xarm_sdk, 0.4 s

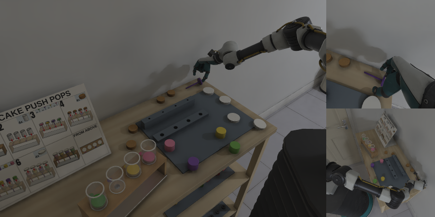R 309 -745 72, 28 16 -95, 57 -82 2, 37, tips 15 11 124, 15 82 126, 6 44 74, -10 40 66, -21 39 59. Base. Camera 484 382 803, 1 -76 -65, -100 -2 1
arm.set_servo_cartesian([309.1, -744.8, 72.3, 178.5, -19.0, 34.9])
arm.set_gripper_position(327)
arm.move_thumb(14.8, 11.3, 124.3)
arm.move_index(14.8, 82.5, 125.6)
arm.move_middle(5.7, 44.0, 74.1)
arm.move_ring(-9.9, 40.0, 65.6)
arm.move_little(-21.2, 38.9, 59.3)
base.move(0.0, 0.0, 0.0)

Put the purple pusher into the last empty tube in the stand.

arm.set_servo_cartesian([290.9, -764.3, 66.2, 179.2, -20.8, 29.4])
arm.set_gripper_position(329)
arm.move_thumb(14.9, 11.0, 124.3)
arm.move_index(14.8, 82.7, 125.6)
arm.move_middle(5.7, 44.1, 73.5)
arm.move_ring(-9.9, 39.8, 65.3)
arm.move_little(-21.2, 38.9, 59.0)
base.move(-0.1, -0.2, 0.0)
